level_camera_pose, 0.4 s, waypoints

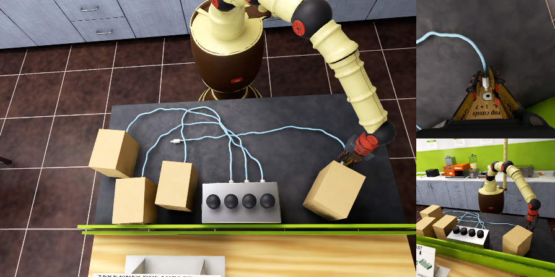R 450 1086 304, -3 100 -4, 83 0 -56, 17. Base. Camera 1148, -10 93 36, 99 11 0
R613772326497600496583500444017 B500500500

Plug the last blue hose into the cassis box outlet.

R611772321497600496583500444000
